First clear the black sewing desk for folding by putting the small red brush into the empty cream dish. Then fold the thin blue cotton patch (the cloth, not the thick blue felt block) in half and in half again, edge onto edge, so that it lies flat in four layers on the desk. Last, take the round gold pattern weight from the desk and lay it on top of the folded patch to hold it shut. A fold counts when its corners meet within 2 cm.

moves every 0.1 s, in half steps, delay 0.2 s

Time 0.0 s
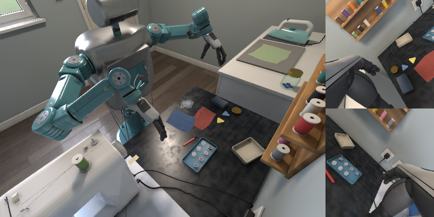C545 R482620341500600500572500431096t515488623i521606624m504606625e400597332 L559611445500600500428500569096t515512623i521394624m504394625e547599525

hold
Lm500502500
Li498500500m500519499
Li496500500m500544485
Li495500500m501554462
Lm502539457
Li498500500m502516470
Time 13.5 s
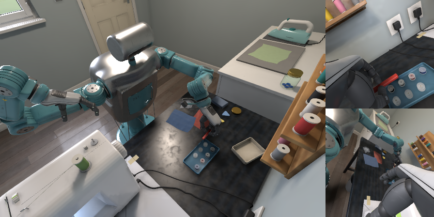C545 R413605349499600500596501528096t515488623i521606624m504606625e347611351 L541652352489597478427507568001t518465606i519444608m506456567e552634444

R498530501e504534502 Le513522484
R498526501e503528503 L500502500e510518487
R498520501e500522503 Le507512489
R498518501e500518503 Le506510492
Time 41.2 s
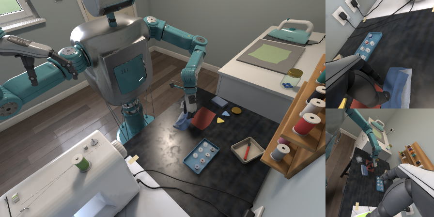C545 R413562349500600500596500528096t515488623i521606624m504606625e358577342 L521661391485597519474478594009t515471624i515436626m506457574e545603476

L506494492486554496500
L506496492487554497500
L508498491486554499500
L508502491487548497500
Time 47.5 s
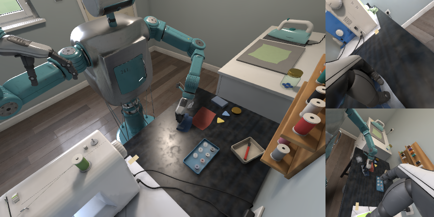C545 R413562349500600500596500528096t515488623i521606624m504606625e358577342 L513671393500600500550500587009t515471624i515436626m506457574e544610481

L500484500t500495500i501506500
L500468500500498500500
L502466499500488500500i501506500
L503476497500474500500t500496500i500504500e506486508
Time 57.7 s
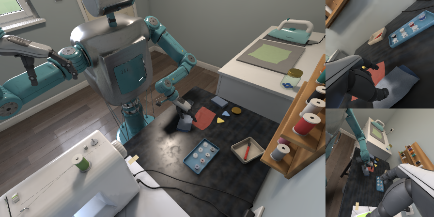C545 R413562349500600500596500528096t515488623i521606624m504606625e359577342 L518667392506600498408507539026t515463624i522387621m506456574e529624466

L523478481501500504500
L512490490
hold
L500500500500500500500
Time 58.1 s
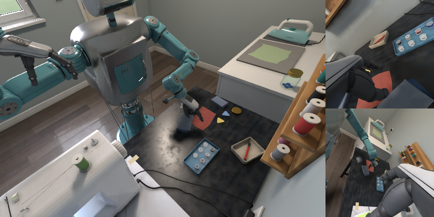C545 R413562349500600500596500528096t515488623i521606624m504606625e358577342 L525659387501600500408501539026t515463624i522387621m506456574e532618464

hold
L499502498500502500500t500510500i493516504
L487506490500510500500i493521504
L473512480500518500500i495522503
L463516474500526500500t500503500i499514500
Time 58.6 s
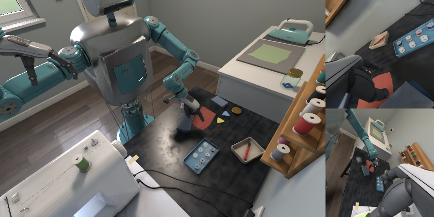C545 R413562349500600500596500528096t515488623i521606624m504606625e358577342 L526658386500600500408500539026t515465624i520392623m506456574e532618463

L461518472500528500500i500512500
L467518473500524500500i500512500
L475520476500518500500i500512500
L483522480i500512500
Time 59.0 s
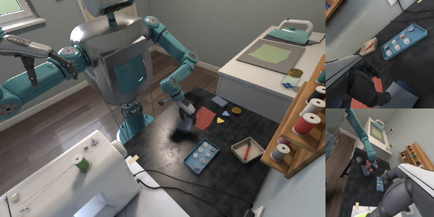C545 R413562349500600500596500528096t515488623i521606624m504606625e358577342 L519661381500600500416500554021t515472624i515416625m506456574e530619461

L489520486t500498500i500502500
L494512492t501487497i501510498m500500498
Lt500501500i500504500m500500501
L500500500t500504500m500500501
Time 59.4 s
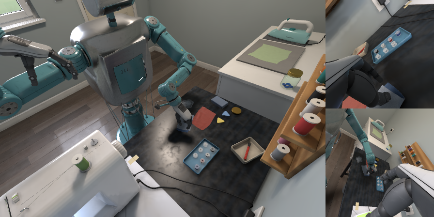C545 R413562349500600500596500528096t515488623i521606624m504606625e358577342 L516665377500600500421500561014t515472624i515429625m506456574e527620458

Lt500501500i500502500m500500501
L501502502t500502500i500501500
L501510502t500495499i500506499m500500499e504498502
L500520503499500498500t499503501i499500501m500499500
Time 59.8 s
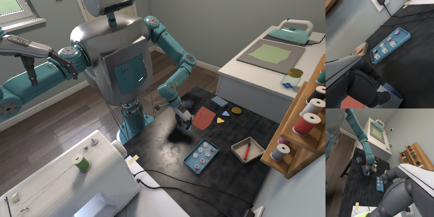C545 R413562349500600500596500528096t515488623i521606624m504606625e358577342 L515666376500600500420500561010t515470624i516433625m506457574e527621458

L500520503t500503501m500500501
L500518503i500498500m500500501
L501516502
L500514500
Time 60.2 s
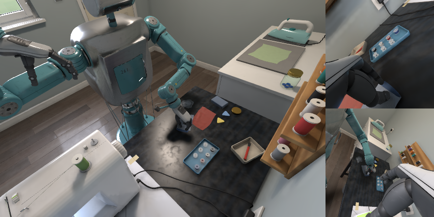C545 R413562349500600500596500528096t515488623i521606624m504606625e359577342 L515669377501600500420501561010t515471624i515434626m506456574e527621459

L500508500
hold
hold
L498506501500494500500t500507500i499494500
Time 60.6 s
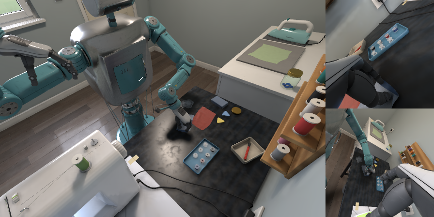C545 R413562349500600500596500528096t515488623i521606624m504606625e359577342 L515672377501600499420501561011t515472624i516434625m506456575e526622459

L494504502499488498500t500511500i499491500
L490504503500484500500t501512500
L490504503500484500500t501510500
L491504502500486500500t501507500i500499500
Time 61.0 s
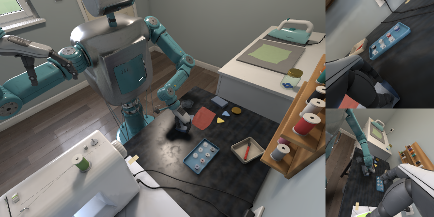C545 R413562349500600500596500528096t515488623i521606624m504606625e358577342 L515672377501600499417502556020t514477624i515428625m506456575e525623459

L491504502500488500500t501505500
hold
Lt501502500
hold
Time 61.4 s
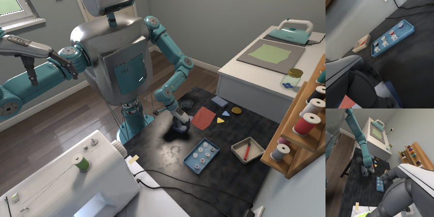C545 R413562349500600500596500528096t515488623i521606624m504606625e359577342 L513672377501600499412501548028t514484624i515426625m506456575e522624457

Lt501500501
L498504501500500497500t502499501
L496498501495500488500t502499501
L494494502489500478500t502499501
L493494504488500476500t501498500
L493494504489500481500t501498500
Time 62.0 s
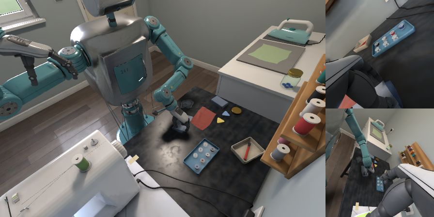C545 R413562349500600500596500528096t515488623i521606624m504606625e358577342 L513671377504600498412505548027t515483624i515426625m506456575e522624456

L490496503493500488500t501498500
L488498505t500499500e497498497
L487500506t499499500
L488500505
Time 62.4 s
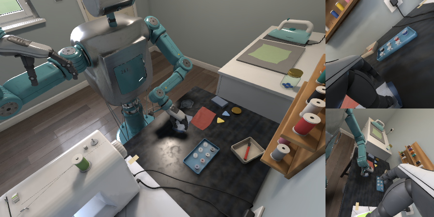C545 R413562349500600500596500528096t515488623i521606624m504606625e359577342 L512670378518598491414520547025t516481625i515426625m506456575e521626456

L488500505
L489500506
hold
hold
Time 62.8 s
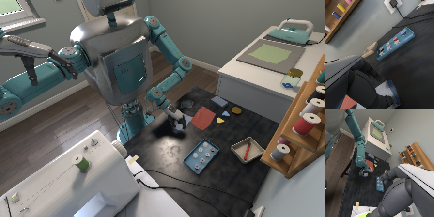C545 R413562349500600500596500528096t515488623i521606624m504606625e358577342 L509670379518598491414520547024t515481625i515426625m506456575e520625456

L500500500
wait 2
L494500502
L490500503
L485500504
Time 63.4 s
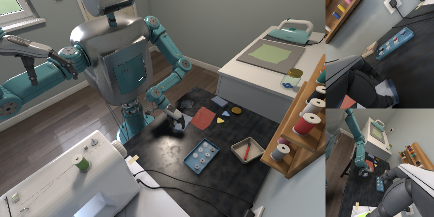C545 R413562349500600500596500528096t515488623i521606624m504606625e358577342 L508670380518598491414520547024t515481625i515426625m506456575e520626456

L488500505
L493500504
hold
hold
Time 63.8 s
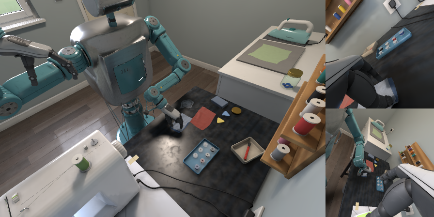C545 R413562349500600500596500528096t515488623i521606624m504606625e358577342 L506670380518598491414520547024t515481625i515426625m506456575e519627456

hold
L499488498t500494500i500505500
L500476497t500489500i500511500
L506476495505508506500t500496499i500504499m500500499
L511482491510518512500t501486497i502513497m500500497
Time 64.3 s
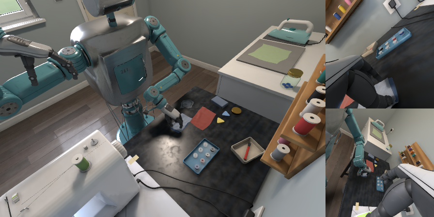C545 R413562349500600500596500528096t515488623i521606624m504606625e358577342 L505669380518598491414520547023t515479625i515427625m506456575e519626456

L514488489511524517500t500497500i500504500m499500500
L514492486513524518500i500500501m500500501e530476509
L511494488511522517500
L508494491507516512500t501488497i502511497m500500499
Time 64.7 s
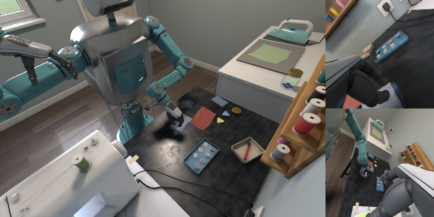C545 R413562349500600500596500528096t515488623i521606624m504606625e358577342 L507665379510599495418511557004t516467623i516439624m506456573e523623457

L503496495504510507500t500499500i500501500m500500501
L503498497t500494499i500504499m500500499
Lt499506502i498495502m500500501
L500500500t499505501i499497501
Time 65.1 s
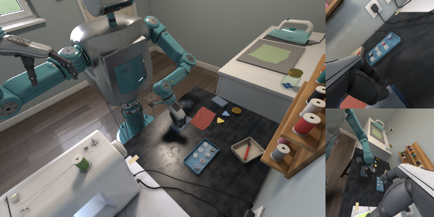C545 R413562349500600500596500528096t515488623i521606624m504606625e358577342 L508664377500600500426500567000t516463623i517442624m506457574e526620457

L498502501500502500500
L496510501501514502500t500502500
L493518501503526503500
L490522500504534505500
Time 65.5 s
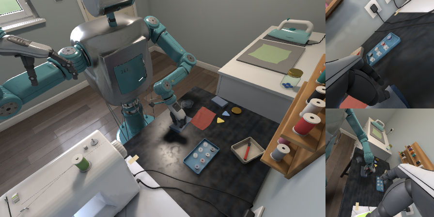C545 R413562349500600500596500528096t515488623i521606624m504606625e358577342 L508664377500600500426500567006t515468624i515438625m506457574e527620458

L491522502505534503500
L493520501503522503500
L497518500501510502500
L500518500500504500500
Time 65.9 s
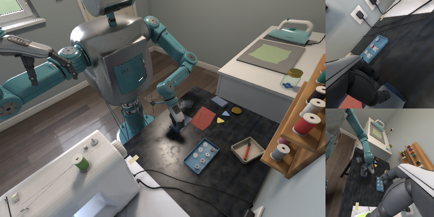C545 R413562349500600500596500528096t515488623i521606624m504606625e358577342 L506668377498600503443496582007t515469624i515438625m506456575e529620461

L500516500
L501510502
hold
hold
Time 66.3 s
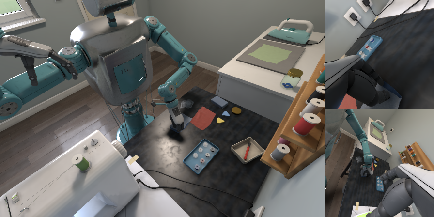C545 R413562349500600500596500528096t515488623i521606624m504606625e358577342 L506672377498600503447496585006t515469624i516438625m506456575e529621462

L498506501499500498500
L500506503496500498500i499498501
hold
L498506501
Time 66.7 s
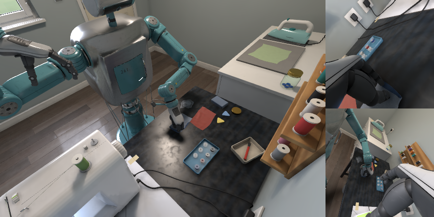C545 R413562349500600500596500528096t515488623i521606624m504606625e358577342 L506672377499600503447497585006t515469624i516439625m506456575e529621462

Li499497501
hold
L498506501500498500500t500503500i499494500
L498506501500494500500t500505500i499490500e499498496
L497506503502488499500t500505500i499489500
